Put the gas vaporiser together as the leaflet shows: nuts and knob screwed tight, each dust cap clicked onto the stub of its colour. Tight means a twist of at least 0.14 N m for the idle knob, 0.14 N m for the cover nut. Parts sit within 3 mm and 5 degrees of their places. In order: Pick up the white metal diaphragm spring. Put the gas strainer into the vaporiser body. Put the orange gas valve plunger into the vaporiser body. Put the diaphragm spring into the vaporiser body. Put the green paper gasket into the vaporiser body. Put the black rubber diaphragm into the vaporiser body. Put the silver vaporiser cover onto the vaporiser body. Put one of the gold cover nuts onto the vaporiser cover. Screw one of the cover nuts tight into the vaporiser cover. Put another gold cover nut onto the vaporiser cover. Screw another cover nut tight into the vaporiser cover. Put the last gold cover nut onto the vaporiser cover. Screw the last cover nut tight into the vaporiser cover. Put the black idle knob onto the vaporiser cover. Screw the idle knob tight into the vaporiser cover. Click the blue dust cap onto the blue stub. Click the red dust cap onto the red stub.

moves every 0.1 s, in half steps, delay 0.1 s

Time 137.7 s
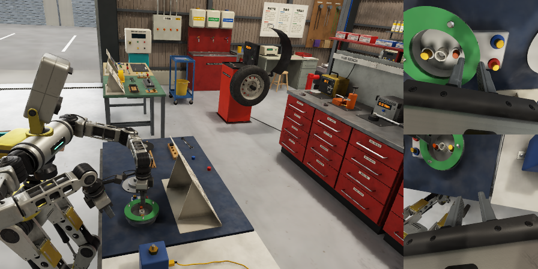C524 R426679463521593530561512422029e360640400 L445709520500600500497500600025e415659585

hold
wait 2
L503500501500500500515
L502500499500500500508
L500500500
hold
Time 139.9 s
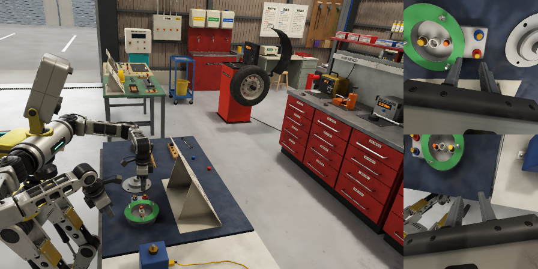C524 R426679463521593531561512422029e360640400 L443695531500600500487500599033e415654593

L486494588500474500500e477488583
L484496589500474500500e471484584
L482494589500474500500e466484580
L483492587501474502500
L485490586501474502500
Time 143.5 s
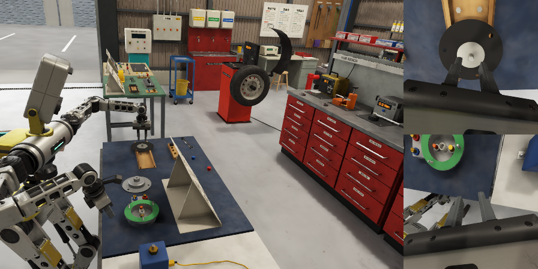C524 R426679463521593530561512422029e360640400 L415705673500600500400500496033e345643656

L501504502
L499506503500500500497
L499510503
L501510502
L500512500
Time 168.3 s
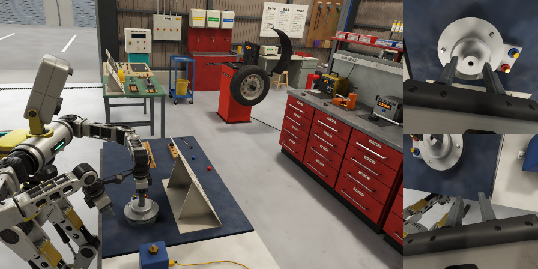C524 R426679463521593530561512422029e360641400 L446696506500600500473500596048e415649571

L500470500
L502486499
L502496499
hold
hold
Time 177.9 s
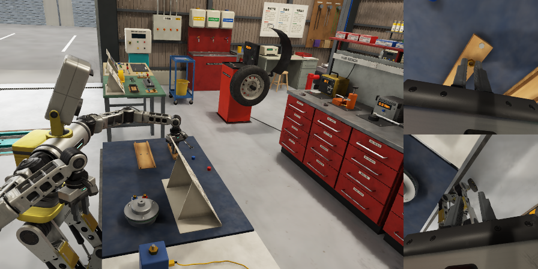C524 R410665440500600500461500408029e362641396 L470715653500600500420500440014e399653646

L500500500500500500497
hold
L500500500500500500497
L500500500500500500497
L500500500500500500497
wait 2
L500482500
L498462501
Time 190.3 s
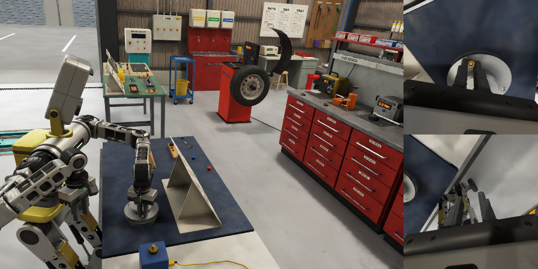C524 R410665440500600500461500408029e361641396 L450705491501600499403501525012e435650562

L500500500500500500500
hold
hold
hold
L500500500500500500506
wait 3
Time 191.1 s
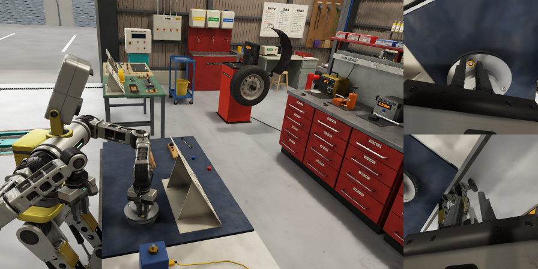C524 R410665440500600500461500408029e361641396 L450705491501600499403501525018e435650562

L500500500500484500500
L498500501501448502500
L498500501501420502500
L500500500500408500500
L499500498500406500500e499500503
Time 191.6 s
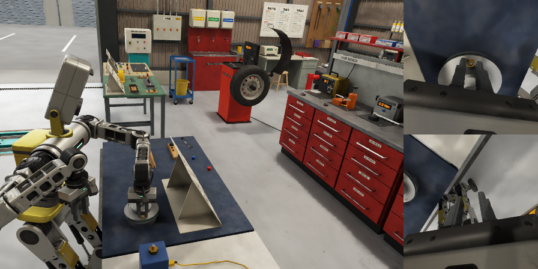C524 R410665440500600500461500408029e361641396 L450705491500600500401500484018e434651561

L499502498500406500500
L500502500500420500500
L500500500500456500500
hold
hold
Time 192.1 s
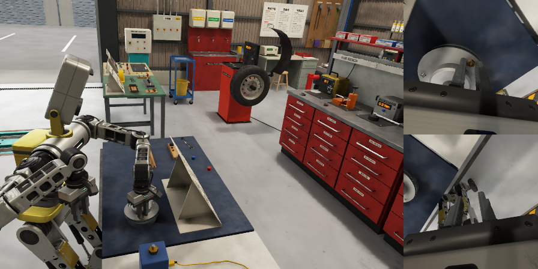C524 R410665440500600500461500408029e361641396 L450705491500600500430501428018e434652561

L500500500500500500491
hold
hold
hold
L500500500500514500500
L500502500500550500500
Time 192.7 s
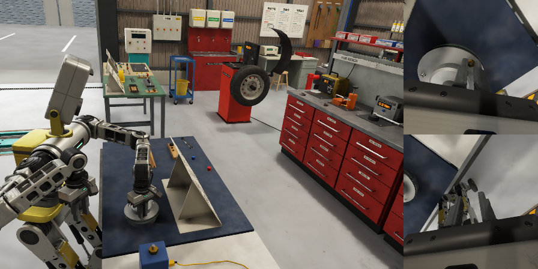C524 R410665440500600500461500408029e361641396 L450705491500600500430501428012e434652561

L500502500500582500500
L500502500500594500500
L499502498500594500500e501488502
L499502498500594500500
L500502500500580500506
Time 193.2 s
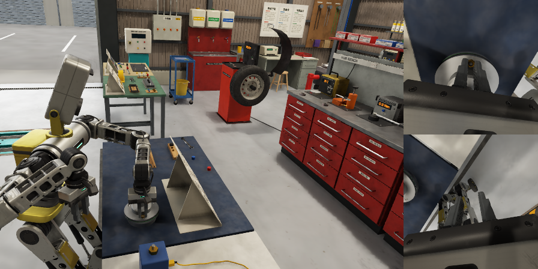C524 R410665440500600500461500408029e361641396 L450705491501600500401501488012e434651561

L497502499500544500500
hold
L500500500
L503500501500484500500
L503498501500450500500
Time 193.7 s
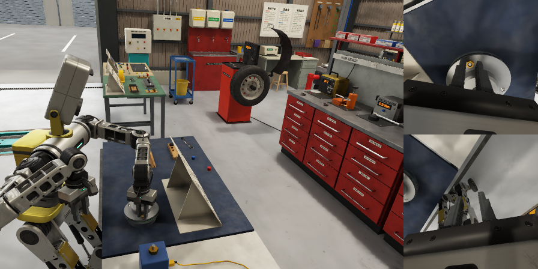C524 R410665440500600500461500408029e362641396 L450705491501600500403501525018e434650561

L500498500500420500500
L500498500500408500500
L500500500500406500500e500500496
L500500500500406500500
L499498498500420500500
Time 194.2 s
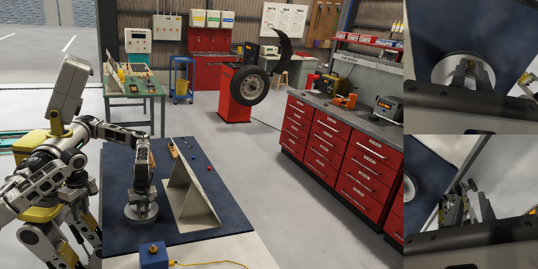C524 R410665440500600500461500408029e362641396 L450705491501600500409501458018e434651561

L499498498500456500500
L500500500
hold
L500500500500500500491
L500500500
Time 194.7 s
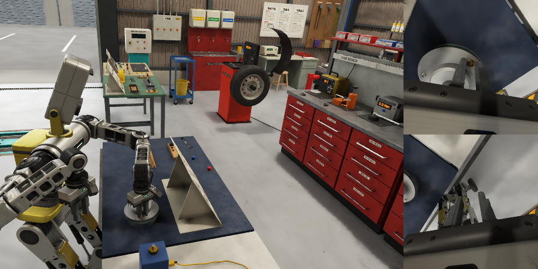C524 R410665440500600500461500408029e361641396 L450705491501600500430501428018e434652561

hold
hold
L500500500498514501500
L500500500500550500500
L500500500500580500500
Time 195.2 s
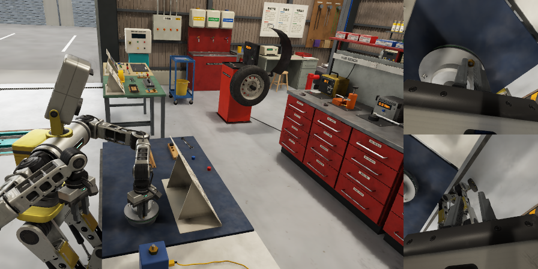C524 R410665440500600500461500408029e361641396 L450705491500600500424500435012e434652561

L500500500500592500500e501492502
L500500500500594500500
L498500501500594500500
L498500501500580500515
L498500501500544500506
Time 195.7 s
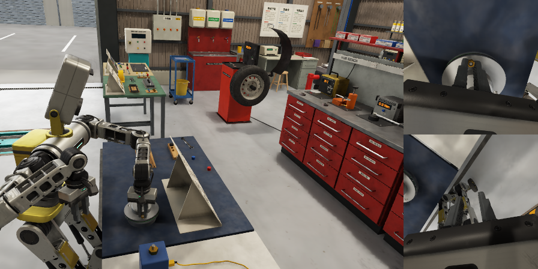C524 R410665440500600500461500408029e361640396 L450705491501600499401501513013e434651562

hold
hold
L500500500500486500500
L502500499500450500500e500496500
L502500499500420500500
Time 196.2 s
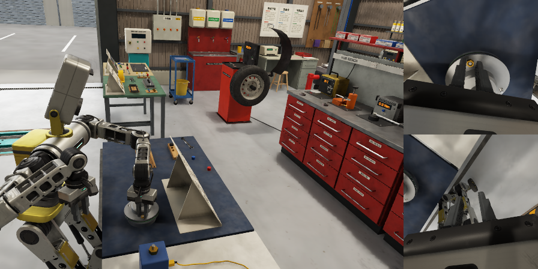C524 R410665440500600500461500408029e361640396 L450705491501600499401501516018e434651562

L502500499500408500500
L500500500500406500500
L500500500500406500500
L499498498500420500500e499500498
L500500500500456500500
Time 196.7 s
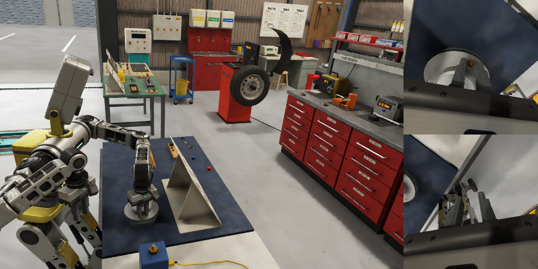C524 R410665440500600500461500408029e361641396 L450705491501600500422501437018e434652561

L500500500
hold
L500500500500500500491
hold
hold
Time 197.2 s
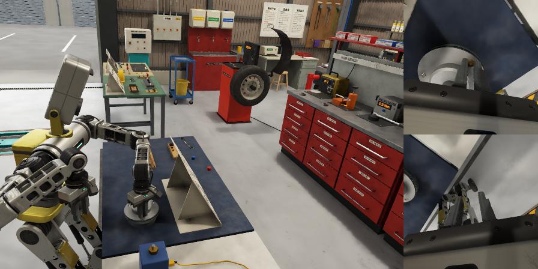C524 R410665440500600500461500408029e361641396 L450705491501600500430501428012e434652561

hold
L501500502500514500500
L501500502500550500500
L501502502500582500500
L500502500500592500500e501490502
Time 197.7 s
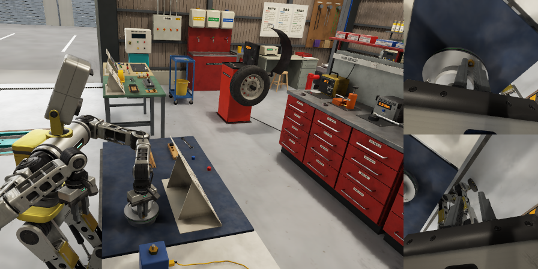C524 R410665440500600500461500408029e361641396 L450705491501600500415500447012e434652561

L500502500502594499500
L498502501502594499500
L498502501500580500500
L498502501501544502500
hold
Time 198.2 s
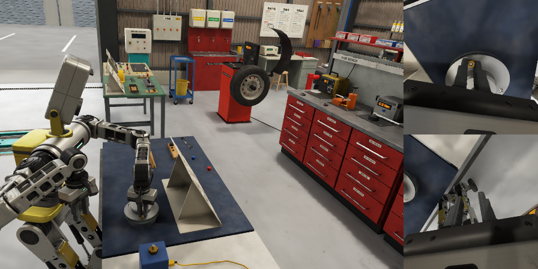C524 R410665440500600500461500408029e361641396 L450705491501600499403501523012e435651562

hold
L498502501500500500506
hold
hold
hold
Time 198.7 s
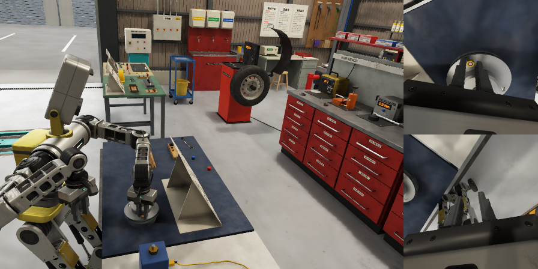C524 R410665440500600500461500408029e361641396 L450705491501600500403501525018e434651562

L500500500500496500500
L500500500500468500500
L498500501500432500500
L498500501500412500500e500500504
L501500502500406500500
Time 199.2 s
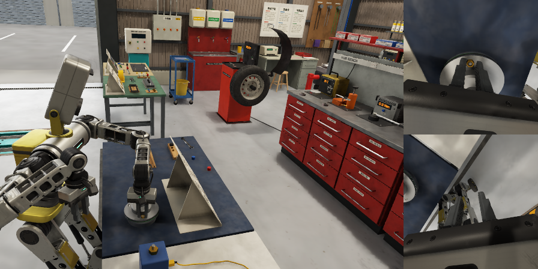C524 R410665440500600500461500408029e361641396 L450706491501600500400501492018e434651562

L503500501500406500500
L502500499500408500500
L501500497500438500500
L499500498500474500500
hold
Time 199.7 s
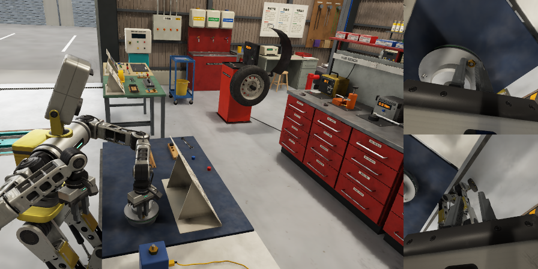C524 R410665440500600500461500408029e361641396 L450706491500600500430501429018e434652561

L500500500500500500491
hold
hold
hold
L501500502500502500500
L501500502500532500500
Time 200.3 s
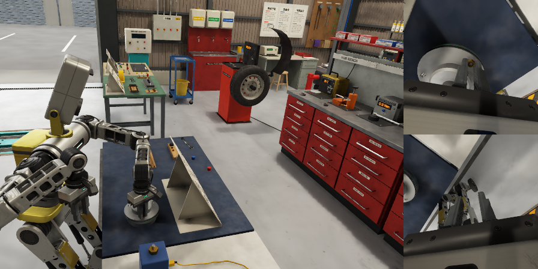C524 R410665440500600500461500408029e361641396 L450705491500600500430500428012e434652561

L501500502500568500500e502490499
L500500500500588500500
L500500500500594500500
L500500500500594500500
L500500500500592500506
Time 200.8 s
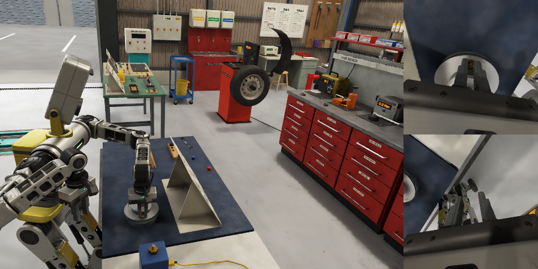C524 R410665440500600500461500408029e361641396 L450705491500600500401500488012e434651561

L500500500500564500500
L500500500500524500500
L499500498500474500500e500494500
L499498498500432500500
L500498500500410500500
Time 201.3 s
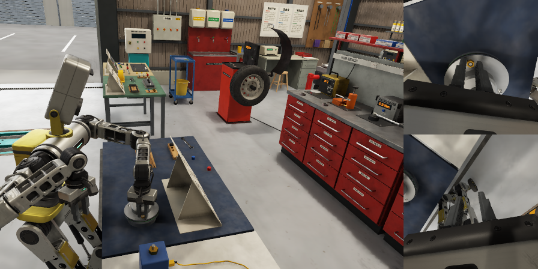C524 R410665440500600500461500408029e361641396 L450705491500600500400500509018e434651561

L501500502500406500500
L501500502500406500500
L500500500500408500500e500500500
L500500500500436500500
L500500500
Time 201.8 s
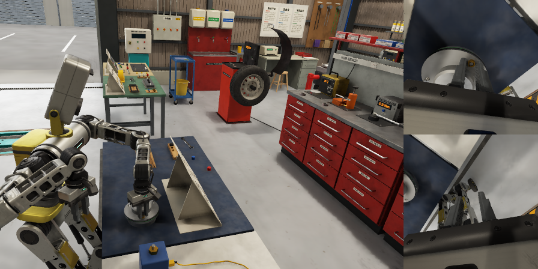C524 R410665440500600500461500408029e361640396 L450705491500600500427501432018e434652562

L500500500500496500500
L500500500500500500491
hold
hold
hold
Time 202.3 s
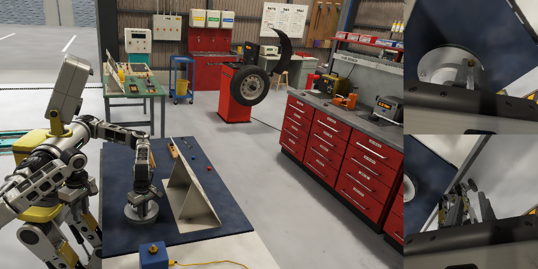C524 R409665440500600500461500408029e361640396 L450705491500600500430500428013e434652561

L501500502500502500500
L501502502500532500500
L501502502500568500500
L500502500500588500500
L500502500502594499500
